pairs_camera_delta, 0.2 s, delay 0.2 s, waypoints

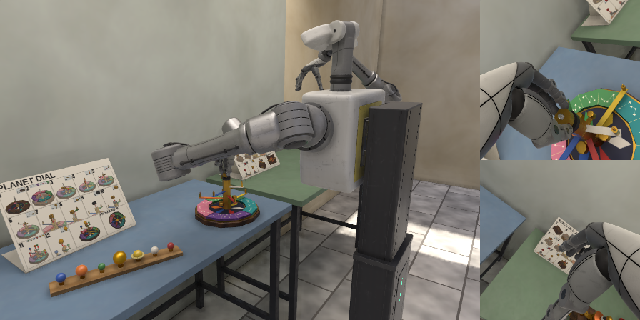R 336 -348 1635, 1 97 26, -80 -14 58, 104, tips 9 -10 133, 25 112 135, 7 113 135, -11 113 131. L -58 53 1438, 0 96 27, 46 24 -85, 22, tips 15 -31 134, 26 -69 136, 6 -70 135, -11 -43 70. Base. Camera 611, -1 -97 -26

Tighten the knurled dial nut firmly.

R: position x=+0 y=+0 z=+0 rotation rx=+0.1 ry=+0.0 rz=+0.0 thumb thumb_x=+0 thumb_y=+0 thumb_z=+0 | L: position x=+0 y=+0 z=+0 rotation rx=+0.3 ry=+26.6 rz=+7.1 grip=-16 thumb thumb_x=+1 thumb_y=-16 thumb_z=-5 index index_x=-1 index_y=+9 index_z=-3 middle middle_x=+0 middle_y=+7 middle_z=-3 ring ring_x=+0 ring_y=+0 ring_z=-3 | base forward=+0 left=+0 turn_left=+0.0
